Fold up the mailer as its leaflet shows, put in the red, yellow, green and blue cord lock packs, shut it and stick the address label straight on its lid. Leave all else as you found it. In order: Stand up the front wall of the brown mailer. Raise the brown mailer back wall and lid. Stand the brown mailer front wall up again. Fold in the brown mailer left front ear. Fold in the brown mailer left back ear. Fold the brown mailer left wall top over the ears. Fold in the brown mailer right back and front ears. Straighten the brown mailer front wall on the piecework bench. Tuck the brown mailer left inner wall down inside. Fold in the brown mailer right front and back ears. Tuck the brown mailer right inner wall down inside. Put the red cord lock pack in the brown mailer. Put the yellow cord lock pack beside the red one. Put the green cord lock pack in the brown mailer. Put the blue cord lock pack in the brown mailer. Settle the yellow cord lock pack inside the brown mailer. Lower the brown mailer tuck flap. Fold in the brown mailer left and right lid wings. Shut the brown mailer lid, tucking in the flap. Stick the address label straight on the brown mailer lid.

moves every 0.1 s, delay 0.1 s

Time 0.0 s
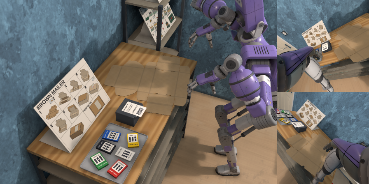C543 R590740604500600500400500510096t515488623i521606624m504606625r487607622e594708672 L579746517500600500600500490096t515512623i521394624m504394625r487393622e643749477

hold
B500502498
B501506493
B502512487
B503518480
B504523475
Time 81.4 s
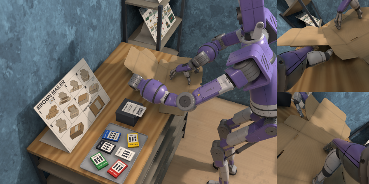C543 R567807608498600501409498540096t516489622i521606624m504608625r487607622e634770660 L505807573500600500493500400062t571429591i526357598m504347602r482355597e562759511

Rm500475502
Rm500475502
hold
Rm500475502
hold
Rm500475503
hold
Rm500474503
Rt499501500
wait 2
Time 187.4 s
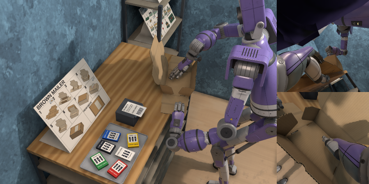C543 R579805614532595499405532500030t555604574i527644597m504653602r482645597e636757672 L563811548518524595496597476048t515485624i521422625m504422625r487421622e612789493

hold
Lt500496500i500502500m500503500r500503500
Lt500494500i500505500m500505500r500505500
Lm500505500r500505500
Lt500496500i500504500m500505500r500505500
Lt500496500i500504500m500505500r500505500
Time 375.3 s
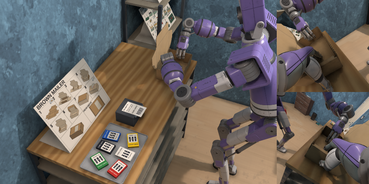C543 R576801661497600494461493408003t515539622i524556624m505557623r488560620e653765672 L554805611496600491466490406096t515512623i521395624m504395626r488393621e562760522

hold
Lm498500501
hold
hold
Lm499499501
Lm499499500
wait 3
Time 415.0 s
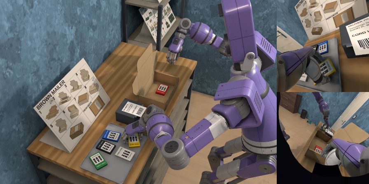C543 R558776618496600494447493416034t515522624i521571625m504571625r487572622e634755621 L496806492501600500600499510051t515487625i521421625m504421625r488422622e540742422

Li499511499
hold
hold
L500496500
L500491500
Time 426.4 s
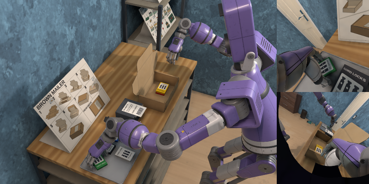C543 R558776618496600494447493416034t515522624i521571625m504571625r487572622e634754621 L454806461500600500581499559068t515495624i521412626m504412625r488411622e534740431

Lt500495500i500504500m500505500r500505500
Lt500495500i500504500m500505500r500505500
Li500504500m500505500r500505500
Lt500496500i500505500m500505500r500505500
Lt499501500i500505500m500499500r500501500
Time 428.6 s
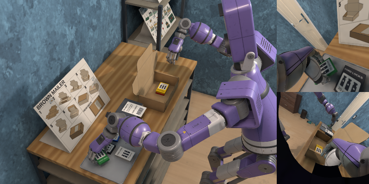C543 R558776618496600494447493416034t515522624i521571625m504571625r487572622e634754621 L457798462500600500582500557050t516487624i521422626m504421625r487421621e535737428

L521478510500507499500
L523480514500508500500
L525483517500509500500t499482497
L528486520500509499500e503492492
L530488522500509499500
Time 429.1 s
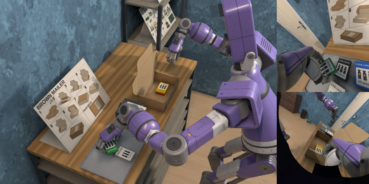C543 R558776618496600494447493416034t515522624i521571625m504571625r487572622e634754621 L470787469500600500590500544050t516487624i521422626m504421625r487421621e538733420

L531489523500510499500
L529489522500510499500
L529490524500510499500
L529491526500510499500
L531493528500510500500
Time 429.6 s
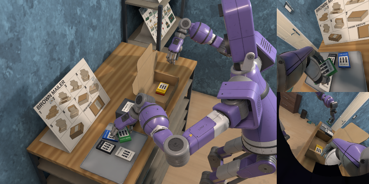C543 R558776618496600494447493416034t515522624i521571625m504571625r487572622e634755621 L486781482500600500596500526050t516487624i521422626m504421625r487421621e539731418

L531496529500510500500e494500509
L532497530500510499500
L531497530500510499500
L530498531500510499500
L528499534500510500500
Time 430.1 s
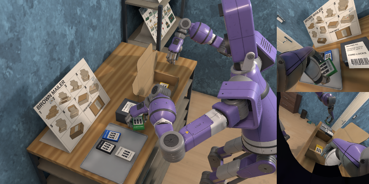C543 R558776618496600494447493416034t515522624i521571625m504571625r487572622e634755621 L503778498500600499600500507050t516487624i521422626m504421625r487421621e536732424

L526499536500509500500e487505529
L522500536500508499500
L518500538500508499500
L516501539500508499500
L516499540501507500500e490503538
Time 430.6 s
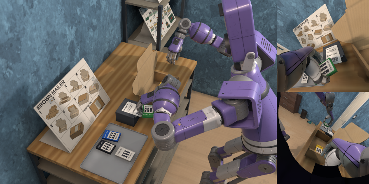C543 R558776617497600495447493416034t515522624i521571625m504571625r487572622e634754621 L516778519501600499600499491050t516487624i521422626m504421625r487421621e529736440

L516499539501507500500
L515499539500507500500
L514501538500507500500
L512503537500508500500
L511503537501508500500e501500532
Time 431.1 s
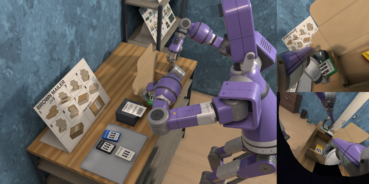C543 R558776618496600495447494416034t515522624i521571625m504571625r487572622e634755621 L523778538501600499598499479050t516487624i521422626m504421625r487421621e526738461

L510504537501507500500
L508506535501507500500
L507508533500507500500
L506510528500506500500
L504515521501504500500e505504515
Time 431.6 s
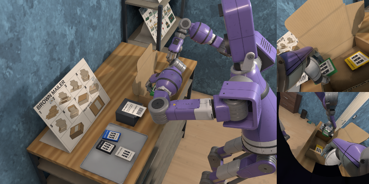C543 R558776618497600495447494416034t515522624i521571625m504571625r487572622e634755621 L529782560501600499593499464050t516487624i521422626m504421625r487421621e527740478

L502520514501502501500
L500523509
L500525505
L500524503
L500522502
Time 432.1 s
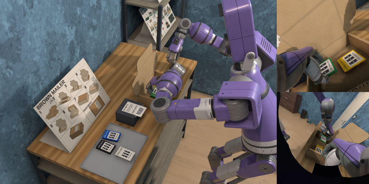C543 R558776618496600494447493416034t515522624i521571625m504571625r487572622e634755621 L529794566500600499592499462050t516487624i521422626m504421625r487421621e530744484

L500519502
L500517501
L501513501e501503501
L501512500
L500511500
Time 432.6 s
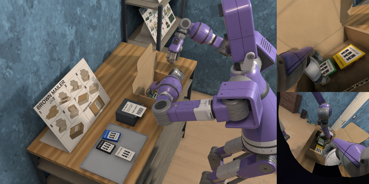C543 R558776618496600494447493416034t515522624i521571625m504571625r487572622e634755621 L529803567500600499592500462050t516487624i521422626m504421625r487421621e532749484

L500511500
L500506500
L500502500
hold
hold
Lt499486498i499507499m501504499r501502500
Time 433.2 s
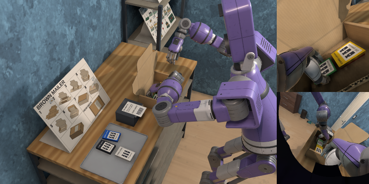C543 R558776618496600494447493416034t515522624i521571625m504571625r487572622e634755621 L529807567500600500592500462051t515487624i521422626m504421625r488421621e533751484

Lt500495500i500502500m500501500r500501500
Lt500501500i500499500m500499500r500499500
Lt500501500i500499500m500499500r500499500
Lt500501500i500498500m500498500r500498500
Lt500502500i500498500m500498500r500497500
Lt500505500i500494500m500494500r500494500
Lt500504500r500494500
Lt500502500
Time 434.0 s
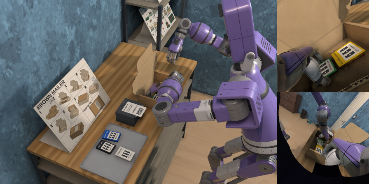C543 R558776618496600494447493416034t515522624i521571625m504571625r487572622e634755621 L529807567500600500592500462062t516492624i521416626m504416625r488416621e533751484

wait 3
L500499500
L500493500
L500486500
L500481499
L501478497
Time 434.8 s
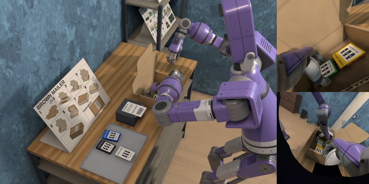C543 R558776618496600494447493416034t515522624i521571625m504571625r487572622e634755621 L529803567500600500592500462064t516493624i521414626m504414625r487413621e532750484

L500475495e494486497
L499471494
L499470491499502500500
L499472487499505499500
L496477480500508499500
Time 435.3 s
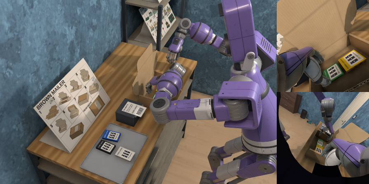C543 R558776618496600494447493416034t515522624i521571625m504571625r487572622e634755621 L529789564500600499592500461064t516493624i521414626m504414625r487413621e529743481

L493483474500511500500e491487466
L492488469500514500500
L492491467500516500500
L490493466500516500500
L487494466500516499500
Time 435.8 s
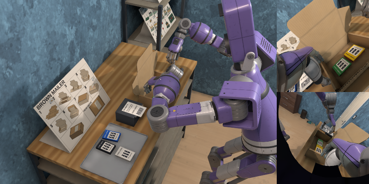C543 R558776618496600494447493416034t515522624i521571625m504571625r487572622e634755621 L526780549500600500581500441064t516493624i521414626m504414625r488413621e525737461

L482496469500516499500e506488454
L478499472500515500500
L475500475500515500500
L473501476500515500500
L472501476500514500500
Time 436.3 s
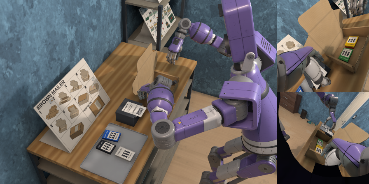C543 R558776618496600494447493416034t515522624i521571625m504571625r487572622e634755621 L517778534500600500562500421064t516493624i521414626m504414625r488413621e529732437

L472500475500514500500
L471500474500515500500
L471501475500515500500
L472503477499515500500e503495494
L472505478499516500500
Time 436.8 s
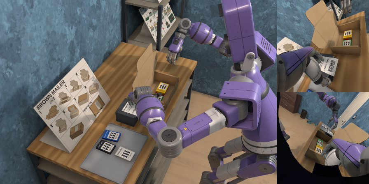C543 R558776618496600494447493416034t515522624i521571625m504571625r487572622e634755621 L500778519500600500535500406064t516493624i521414626m504414625r488413621e534729426

L473507480500516500500
L474511481500516500500
L474513481500516501500
L474515482499516501500
L474515483499517500500
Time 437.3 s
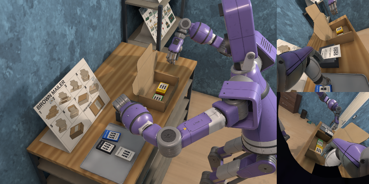C543 R558776617496600494447493416034t515522624i521571625m504571625r487572622e634754621 L486783507500600500505500400064t516493624i521414626m504414625r488413621e533731429

L475516484500516500500
L477516485500514501500
L481515488499512501500
L486515492499509501500
L491515495499505501500
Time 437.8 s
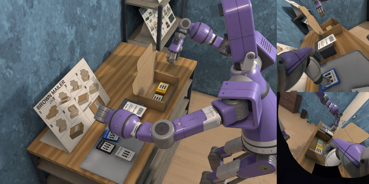C543 R558776618496600495447493416034t515522624i521571625m504571625r487572622e634754621 L474791499500600500479500402064t516493624i521414626m504414625r488413621e528735443

L495516497499502500500
L498515499500501500500
L500515500
L500514500
L500508500
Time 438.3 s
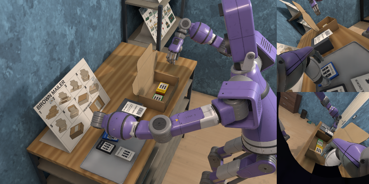C543 R558776618496600495447493416034t515522624i521571625m504571625r487572622e634754621 L470799497500600500472500404064t516493624i521414626m504414625r488413621e527739451

hold
L499500500
hold
hold
L500503500
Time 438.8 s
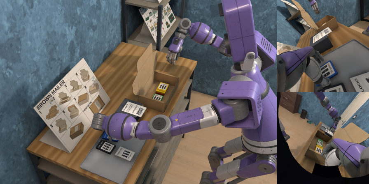C543 R558776618496600494447493416034t515522624i521571625m504571625r487572622e634754621 L470802497500600500472500404064t516493624i521414626m504414625r488413621e527740452

L500506500
L500507500
L500506500
L501506500
L501506500
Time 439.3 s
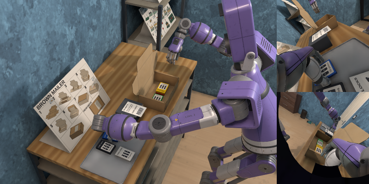C543 R558776618496600494447493416034t515522624i521571625m504571625r487572622e634754621 L470805497500600500472500404064t516493624i521414626m504414625r488413621e527741453

hold
L500501500
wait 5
L500501499
hold
hold
hold
Lt499494500i500504500m500505500r500505500
hold
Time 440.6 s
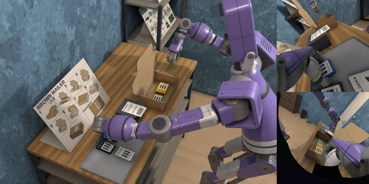C543 R558776618496600494447493416034t515522624i521571625m504571625r487572622e634754621 L471807497500600500472500404065t516493624i521414626m504413625r488413621e527741453

Lt500495500i500504500m500505500r500505500
Lt500496500i500505500m500505500r500505500
Lt500496500m500505500r500505500
Lt500501500i500499500m500505500r500505500
Li500500499m500501500r500500501
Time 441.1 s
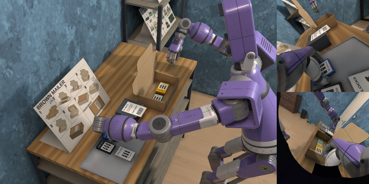C543 R558776618496600494447493416034t515522624i521571625m504571625r487572622e634754621 L471807497500600500472500404053t515488625i521420626m504420625r488421621e527742453

Lt500492500i500504500m500501500r500501500
Lt500484498i500508499m500502499
Lt501480497i500510499m500504499r500503499
Lt501483497
Lt500483497i500512498m500507499
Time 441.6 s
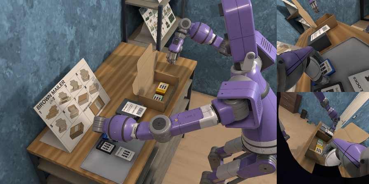C543 R558776618496600494447493416034t515522624i521571625m504571625r487572622e634754621 L471807497500600500472500404051t515486624i521420625m504420625r487421622e527741453

Li500512499
Li500511499m501506499
hold
L499497500
L500492500
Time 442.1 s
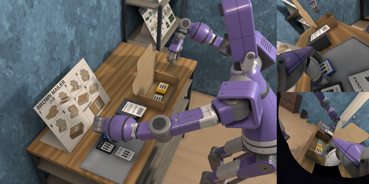C543 R558776618496600494447493416034t515522624i521571625m504571625r487572622e634754621 L471807497500600500472500404050t516487624i521421625m504421625r487422621e527741454

L500488501
L501486501500498500500e499491487
L502483499500496500500
L504479497500495500500
L506477497500493500500
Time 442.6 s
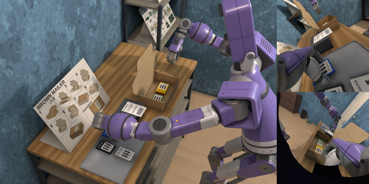C543 R558776618496600494447493416034t515522624i521571625m504571625r487572622e634755621 L471800497499600499475499403050t515487624i521421625m504421625r487422621e527738447

L509477497500491500500
L514478498500489500500
L519478500501486500500
L523481502501485500500
L527483503500485499500
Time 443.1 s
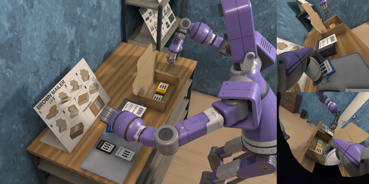C543 R558776618496600494447493416034t515522624i521571625m504571625r487572622e634755621 L476789496499600499491499400050t515487624i521421625m504421625r487422621e532733430

L529484506500484499500
L530485509501484499500
L529488511501485499500
L529491514501485500500
L529494517501486500500e504493494
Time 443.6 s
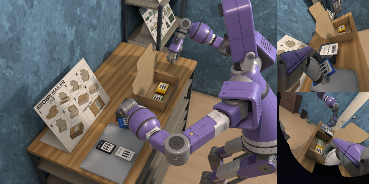C543 R558776618496600494447493416034t515522624i521571625m504571625r487572622e634755621 L493779500499600499524499403050t515487624i521421625m504421625r487422621e540728417

L528496519500487499500
L528497522500486499500
L526499525500486499500
L525500529500486499500
L523501533500486500500
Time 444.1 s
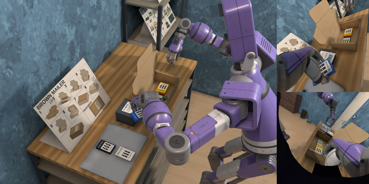C543 R558776617496600494447493416034t515522624i521571625m504571625r487572622e634754621 L508777511500600499549499413050t515487624i521421625m504421625r487422621e539727418

L522501537500485500500
L520501538500486500500e480508543
L519501540500486500500
L518501540500486500500
L518502540501486500500
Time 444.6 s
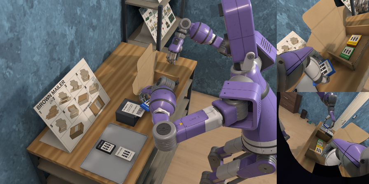C543 R558776618497600495447494416034t515522624i521571625m504571625r487572622e634755621 L519778529500600499568499427050t515487624i521421625m504421625r487422621e528732439

L515503539500487500500e493507554
L513505539500487500500
L510506538500488500500t499482498r501503500
L509509535500489500500
L508510532500490500500e507505541
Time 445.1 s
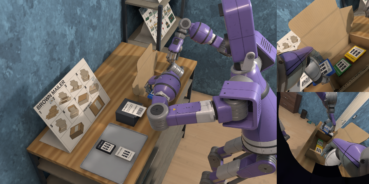C543 R558776618497600495447494416034t515522624i521571625m504571625r487572622e634754621 L527780553501600499586499449050t515487624i521421625m504421625r488422621e525737469

L506515526500492500500
L503521520500495501500
L502525513501497501500
L501525508
L500525505500500500500
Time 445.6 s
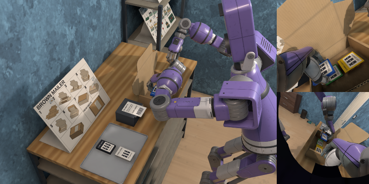C543 R558776618496600495447493416034t515522624i521571625m504571625r487572622e634754621 L530789567500600499592499461050t514487624i521421625m504421625r488422622e530742484

L499520503e503507502
L499516501
L500513501
L501512500t501481497m499505499
L501512500
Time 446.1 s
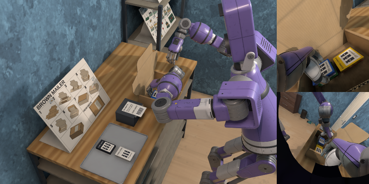C543 R558776618496600494447493416034t515522624i521571625m504571625r487572622e634754621 L530800568501600499592499461050t514487624i521421625m504421625r488422622e532747486

L500509500
hold
hold
hold
Rt500504501i500495500m500495500r500495500 Lt501491499i500505499m500502499r500501500
Lt499500500i500501500m500501500r500501500
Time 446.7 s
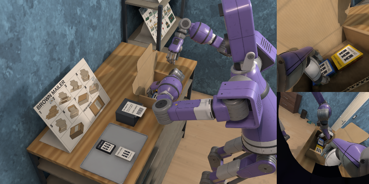C543 R558776618496600494447493416034t515522624i521571625m504571625r487572622e634754621 L530804568500600499592499461050t515487624i521421625m503421625r488422622e533749486

Rt500505500i500495500m500494500r500495500 Lt500501500i500499500m500499500r500499500
Rt500506500i500495500m500494500r500495500 Lt500501500i500498500m500498500r500498500
Rt500505500i500495500m500494500r500495500 Lt500501500i500498500m500497500r500497500
Rt500505500i500495500m500494500r500495500 Lt500502500i500497500m500497500r500497500
Rt500505500i500495500m500494500r500495500 Lt500506500i500494500m500494500r500492500
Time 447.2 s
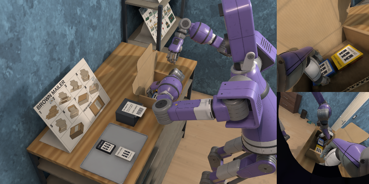C543 R558776618496600494447493416018t515530625i521563625m504562626r487563622e634754621 L530804568501600499592499461055t515489624i521419625m503419625r488420622e533749486

Rt500505500i500495500m500494500r500495500 Lt500504500
Rt500505500i500495500m500494500r500495500 Lr500496500
Rt500505500i500494500m500494500r500495500
Rt500505500i500494500r500495500
Rt500506500r500495500
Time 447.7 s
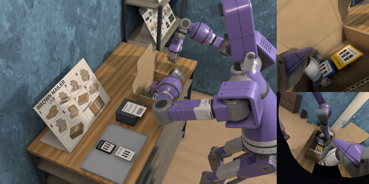C543 R558776618496600494447493416002t515537625i521555626m504553626r487556622e634754621 L530804568500600499592499461066t515494624i521413625m503413625r488412622e533749486

Rt500506498i500496499m500498499
Rt502517493i499489496m500495497
Rt503526487i498483492m501492495 L500496500
Rt506540475i497474486m501488493 L500490500
L500483500
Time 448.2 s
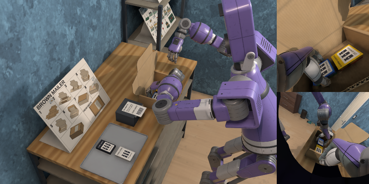C543 R558776618496600494447493416000t515544623i522551626m504549624r487551622e634754621 L530803568501600499592499461066t515494624i521413625m503413625r488412622e532749486

Rt507536477 L501480500e495488501
R497500495500501500500t506533479i497476487m499489494 L502475499500500501500
R492501487501504500500t505529483i497479489m499491495 L503469498501500502500
R490503482501505499500 L503464498501500503500
R489503480501505499500 L501459499501500503500e495479503
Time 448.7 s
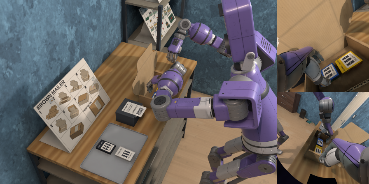C543 R556776615496600495445494417000t515547622i522551626m507549625r487551622e633755621 L531790568499600500592501461066t515494624i521413625m503413625r488412622e530743486

R489503480501506500500t505524487i497481491m500492496 L500457500501500503500
R489503481501506500500t505522488i498483492m501493496 L498456501501500503500
R489504481500506499500t505521489i497484492 L496454501501500503500e495473504
R488504481500506499500i498483492 L495454501501500503500e494462503
R488505481501506500500t506526485i497480490m501491495 L494453502501500503500e496454501
